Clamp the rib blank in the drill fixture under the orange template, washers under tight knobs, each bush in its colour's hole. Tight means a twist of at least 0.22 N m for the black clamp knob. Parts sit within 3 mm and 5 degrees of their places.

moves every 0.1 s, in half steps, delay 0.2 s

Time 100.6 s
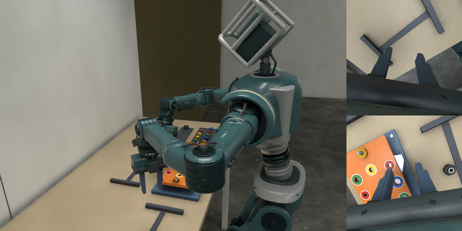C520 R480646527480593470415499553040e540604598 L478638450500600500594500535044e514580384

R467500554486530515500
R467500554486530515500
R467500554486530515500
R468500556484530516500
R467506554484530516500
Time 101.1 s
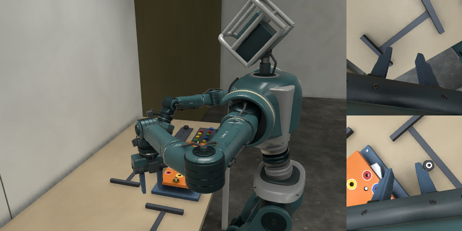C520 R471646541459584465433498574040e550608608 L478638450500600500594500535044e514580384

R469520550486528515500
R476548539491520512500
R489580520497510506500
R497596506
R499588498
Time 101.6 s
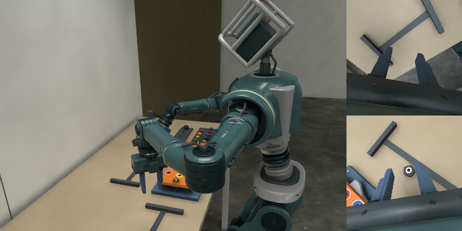C520 R464653554442574467451500587040e559615611 L478638450500600500594500535044e514580384

R498560501
R500526500
R500504500
hold
hold
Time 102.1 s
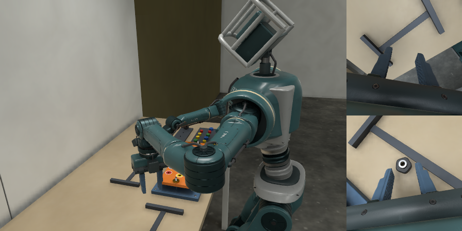C520 R464669554441574468451500587040e562622608 L478638450500600500594500535044e514580384

R494510494
R486520487
R483524487
R482520489
R484520493
R486518492
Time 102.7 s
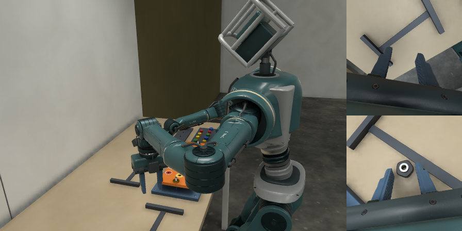C520 R461672552442575468451500587040e560623605 L478638450500600500594500535044e514580384

R491512496500502500500
hold
hold
R500498500
R500500500500500500480
hold
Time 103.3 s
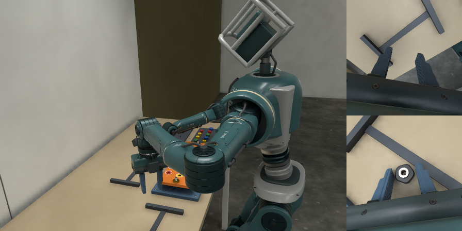C520 R459676550441575468452500588040e557625602 L478638450500600500594500535044e514580384

hold
hold
R500494500
R501470502501498497500
R502446503502496496500
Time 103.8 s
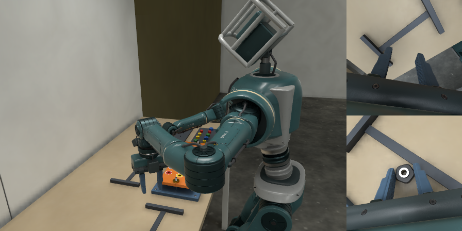C520 R459675550441575468452500588033e557625602 L478638450500600500594500535044e514580384

R507454508511490487500
R511476512518484480500
R513492515523480475500
R514498517522480474500
R513500518522482474500
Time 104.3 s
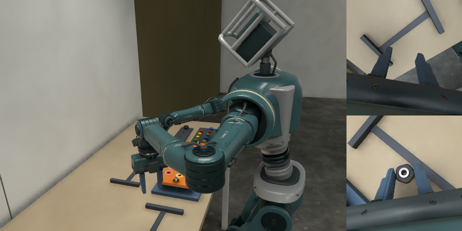C520 R460667552452583471445497583033e554618604 L478638450500600500594500535044e514580384

R513500518523482475500
R514500520523480475500
R514500520522480474500
R514500520522482474500
R514500520523482475500
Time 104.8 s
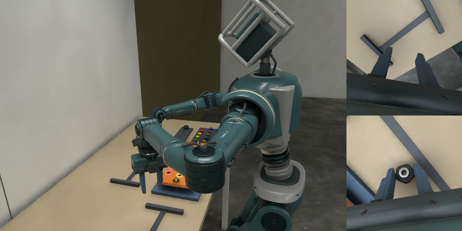C520 R464667557477596483430496571033e545609601 L478638450500600500594500535044e514580384

R514500520525482476500
R514500520526480478500
R514500520527480479500
R515500521528482481500
R514500520530482485500
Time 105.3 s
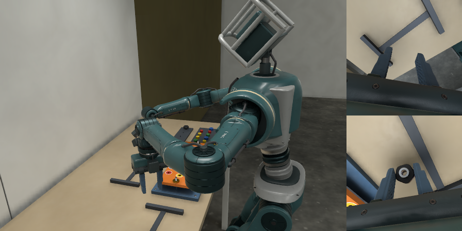C520 R467667563499600503418498558033e536603593 L478638450500600500594500535044e514580384

R514502520530480485500
R514502520531482486500
R514502520531482486500
R514502520530482487500
R514500520530480487500
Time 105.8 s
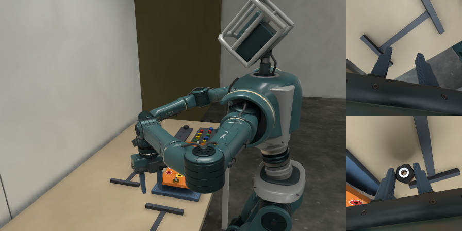C520 R471667568510595531410496542033e531599586 L478638450500600500594500535044e514580384

R514500520531480486500
R514500520531482486500
R513502518531482486500
R512508516530482487500
R508528514523486491500
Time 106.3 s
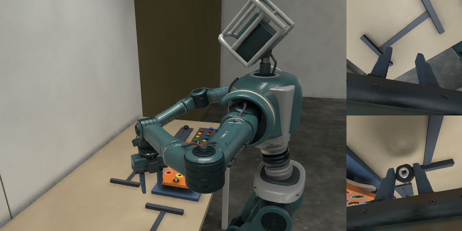C520 R474667573513581558403497525033e529599580 L478638450500600500594500535044e514580384

R505544509513492495500
R502534503505496497500
R500512500
hold
hold
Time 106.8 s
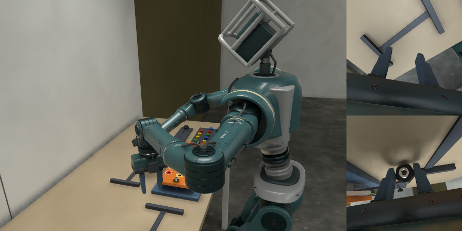C520 R476673576511571570401500516033e528603573 L478638450500600500594500535044e514580384

R500504500
R500508500
R500510500
R500508500
hold
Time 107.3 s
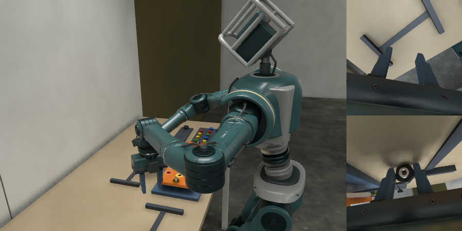C520 R476674576511571570401500516033e528604573 L478638450500600500594500535044e514580384

hold
R500506500498500501514
hold
R500506500
hold
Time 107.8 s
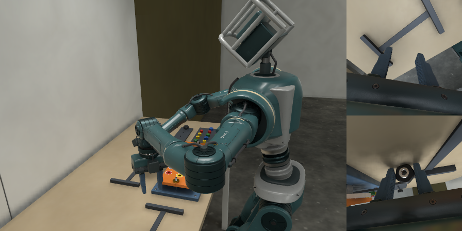C520 R476675575511570570401500516038e528604572 L478638450500600500594500535044e514580384

R500482500
R500452500
R501436502494500501500
R501442502482500501500
R501462506472500504500
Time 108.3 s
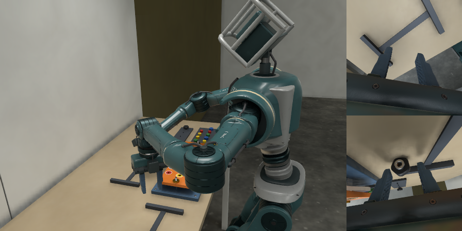C520 R476669576511571569401500516047e528601575 L478638450500600500594500535044e514580384

R501480506466500506500
R500494504462500506500
R500498504462500506500
R500500504462502506500
R500500504462500506500
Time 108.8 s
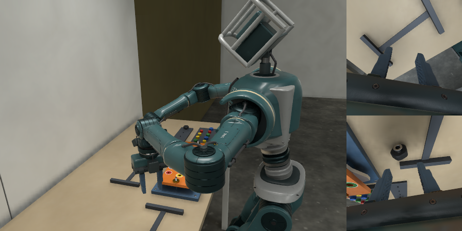C520 R476662577508588547401500516047e532594590 L478638450500600500594500535044e514580384

R500500504463500508500
R500500504463500508500
R500500504462500506500
R500498504462500506500
R500498504463500508500
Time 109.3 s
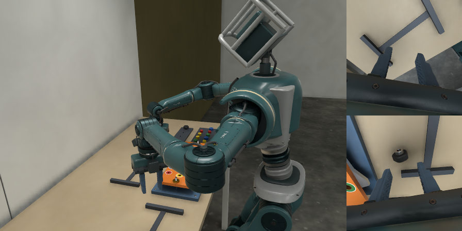C520 R476662578502599515401500516047e540595602 L478638450500600500594500535044e514580384

R501500506463500508500
R501500506462500506500
R499500505462500506500
R499498505463500508500
R500498507463500508500
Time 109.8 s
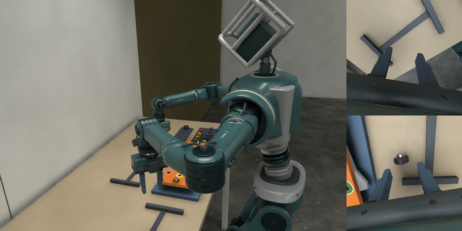C520 R476662579497598481401500516047e549600610 L478638450500600500594500535044e514580384

R501498506463500508500
R500500504462500506500
R499500505462500506500
R499500505463500508500
R500502504463500508500
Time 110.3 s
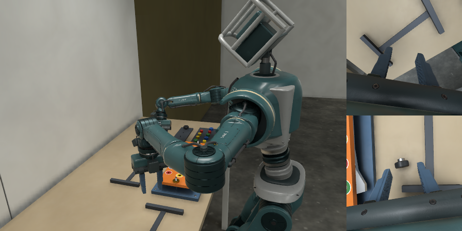C520 R476662581492586449401500516047e555606613 L478638450500600500594500535044e514580384

R501506506463500508500
R499522505469500506500
R499544503480500502500
R500546500
R500526500498500501500
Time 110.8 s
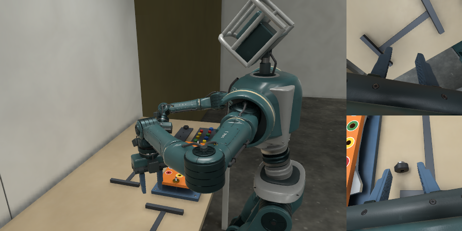C520 R476665582488566426401500516047e556612610 L478638450500600500594500535044e514580384

hold
hold
hold
R507506492500496500500
R512514481500494500500
R509518479
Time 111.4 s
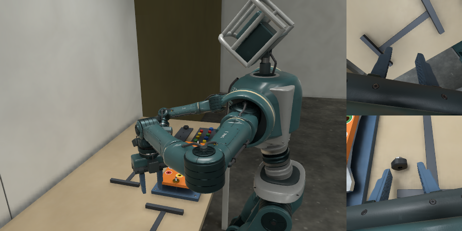C520 R477670582488564424401500516047e554615607 L478638450500600500594500535044e514580384

R502514483
R497512483
R497514483
R497516483
R499514487
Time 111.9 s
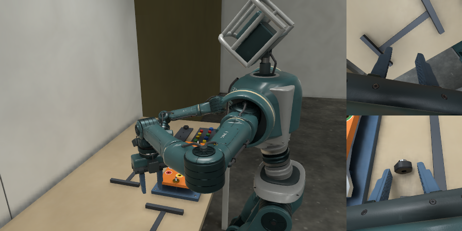C520 R478674578489564424401500514047e555617606 L478638450500600500594500535044e514580384

R499508491
hold
hold
hold
R500500500500500500472
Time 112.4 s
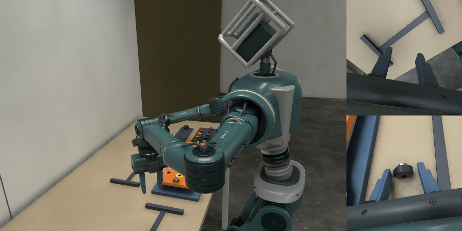C520 R478676575490564424401500514047e554618605 L478638450500600500594500535044e514580384

hold
hold
hold
hold
hold
R500484500502500499500
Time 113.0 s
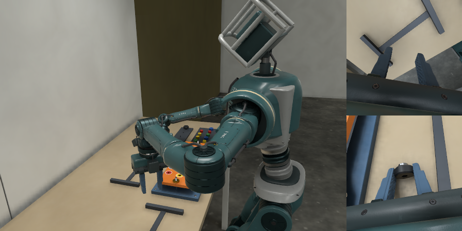C520 R478676575490564424401500514031e554618605 L478638450500600500594500535044e514580384

R500456500
R500448500511500498500
R501468502523500496500
R500488500534500494500
R500496500538500494500
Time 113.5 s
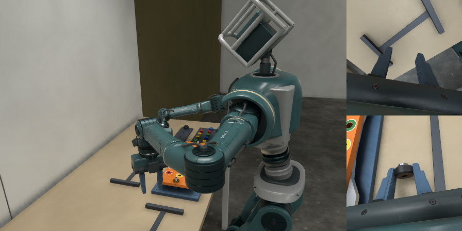C520 R478669575490569428401500514031e556616608 L478638450500600500594500535044e514580384

R501498502538502494500
R500500504537502492500
R500502504537500492500
R499502503538500494500
R501502502538500494500
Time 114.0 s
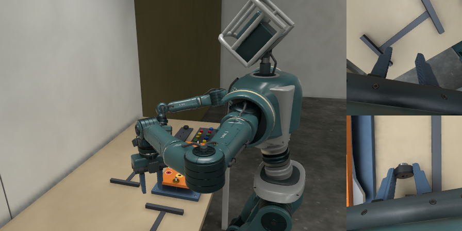C520 R477668576494589455401500514031e555609612 L478638450500600500594500535044e514580384

R499500503538500494500
R499502503537500492500
R500502504537502492500
R500502504538502494500
R500500504538500494500
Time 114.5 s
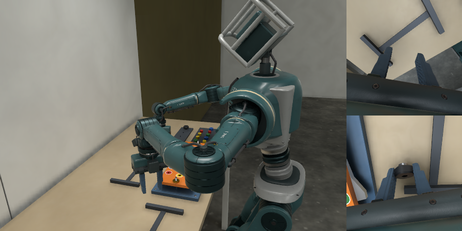C520 R477668576499599487401501514031e549602609 L478638450500600500594500535044e514580384

R500500504538500494500
R499500505538500494500
R500502504537500492500
R499502503537502492500
R499500503538502494500
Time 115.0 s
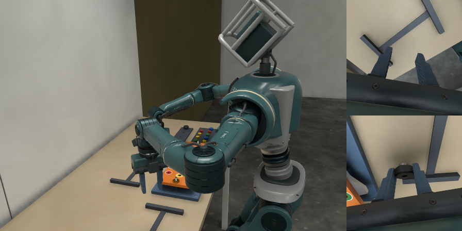C520 R477668578503598521401500515031e541598602 L478638450500600500594500535044e514580384

R499500503540500493500
R500502504537500492500
R498506504537500492500
R499518503532500495500
R500536500521500497500
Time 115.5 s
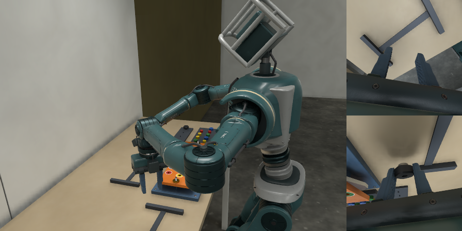C520 R477668579509585553401501516031e533597589 L478638450500600500594500535044e514580384

R500538500
R500522500
hold
hold
R500500500
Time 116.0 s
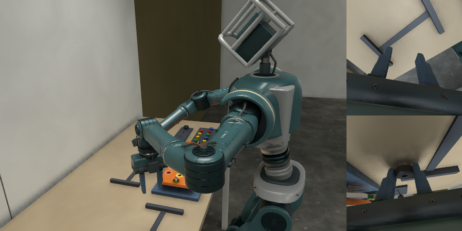C520 R476674579510577563401500516031e530602580 L478638450500600500594500535044e514580384

R500502500
R500506500
R500508500
R500508500
R500508500
R500508500500500500500
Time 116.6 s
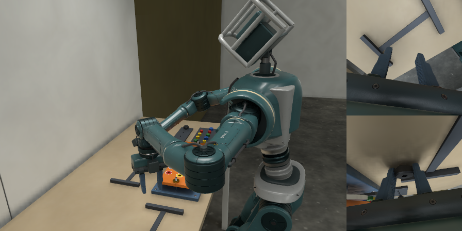C520 R476675579510577563401500516031e530602580 L478638450500600500594500535044e514580384

hold
hold
R500506500500500500515
R500498500500500500513
R500476500498498501500
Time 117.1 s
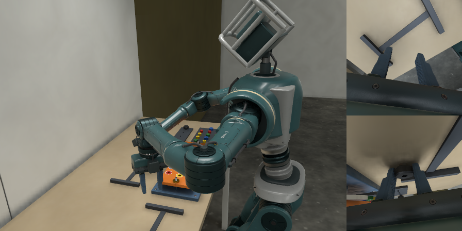C520 R476675579511576564401500516031e530602579 L478638450500600500594500535044e514580384

R500450500496496500500
R498458501486488499500
R497480499475480496500e516484548
R497494499472476495500e521494548
R497496499472476495500
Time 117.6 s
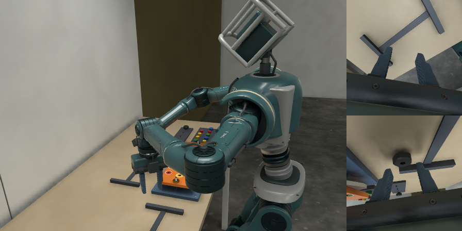C520 R476669579508579561401501512044e530598584 L478638450500600500594500535044e514580384

R499496498470476496500
R498498497470476496500
R498500497470476496500
R498500497470476496500
R499500498470474496500
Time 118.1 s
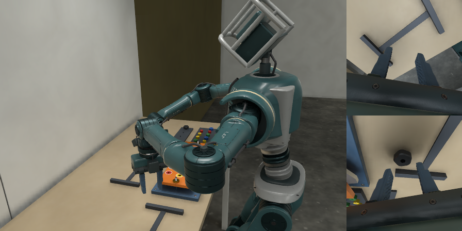C520 R476668578501592539401506489044e536596596 L478638450500600500594500535044e514581384

R499500498471474498500
R499502498473476497500
R501504497472476495500
R501510497475480496500
R501514497480484498500
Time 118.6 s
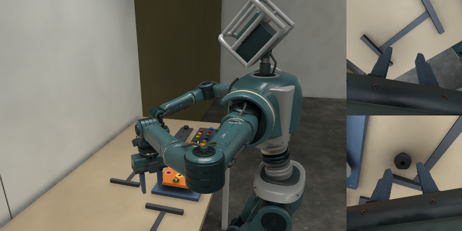C520 R475668578498599514406503466044e542597604 L478638450500600500594500535044e514581384

R499512498
hold
R500500500500500500500
hold
R501502502500502500500
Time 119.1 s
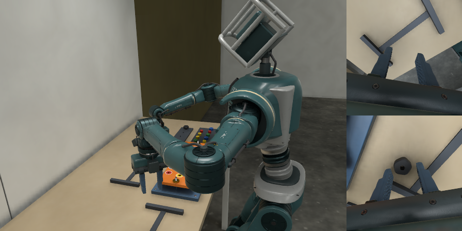C520 R476670577500600500411500455044e544599605 L478638450500600500594500535044e514581384

R503510501500512500500
R505520501500520500500
R504526502500516500500
R501528502
R499518498
hold
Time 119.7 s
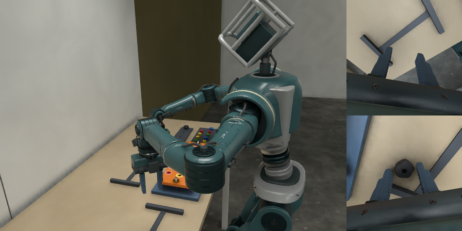C520 R476674578500600500407500464044e544601605 L478638450500600500594500535044e514581384

R500500500
hold
R500500500500500500460
R500500500500500500460
R500500500500500500460
R500500500500500500466
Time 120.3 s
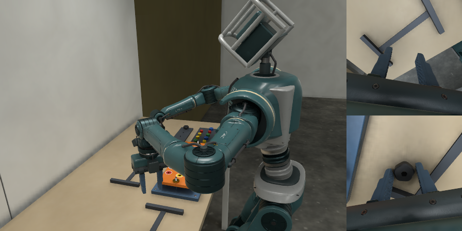C520 R476676577500600500407500464037e544602605 L478638450500600500594500535044e514581384

R500498500
R500490500
R500476500
R500462500
R500456500
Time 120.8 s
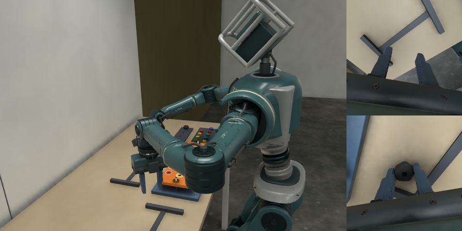C520 R476675577500600500407500464033e544602605 L478638450500600500594500535044e514581384

R500470500
R502488499
hold
hold
R503486482500492500500
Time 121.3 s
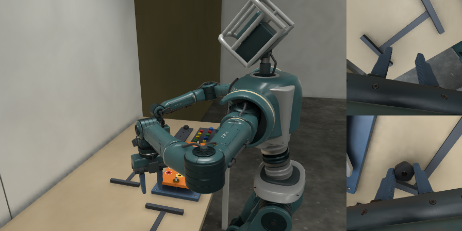C520 R476668577500600500407500464033e545598607 L478638450500600500594500535044e514581384

R510474462500484500500
R517472434502474499500
R523478415502468499500
R524482405500464500500
R525482407499464498500
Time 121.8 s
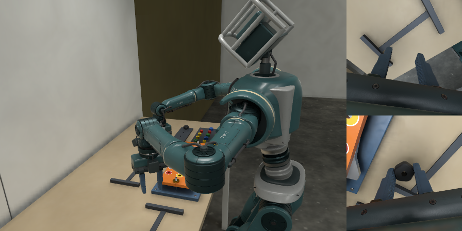C520 R479663568500600500412500452033e544596606 L478638450500600500594500535044e514581384

R526484406499464498500
R525484404500464500500
R525482404500462500500
R525482407500462500500
R525482407499464498500
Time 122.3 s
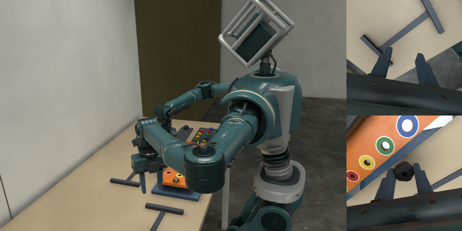C520 R486658543500600500432500426033e538595599 L478638450500600500594500535044e514581384

R524484405499464498500
R524482405500464500500
R525482404500464500500
R525482404500464500500
R524486410500466500500
